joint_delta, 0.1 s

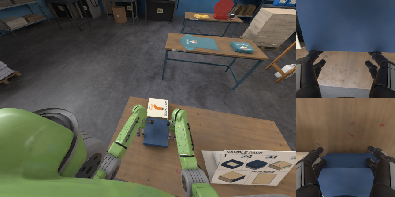R joints -20 -11 32 83 135 129 -37, 425 -70 71, 0 2 -100, -98 -19 0, 112, tips 18 -64 147, 18 64 147, -18 64 146, -18 -64 146. L joints -7 -45 74 64 38 -112 55, 380 158 73, 0 -2 -100, -98 -19 0, 112, tips 18 64 146, 18 -64 146, -18 -63 147, -18 64 147. Torso joints 833. Base. Camera 104 23 852, 58 18 -79, 30 -96 0

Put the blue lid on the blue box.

R495504492498510491513499t500500500i500500500m500499500r500500501 L494505493497498512500501t502500500i500500501m500500500r500500500
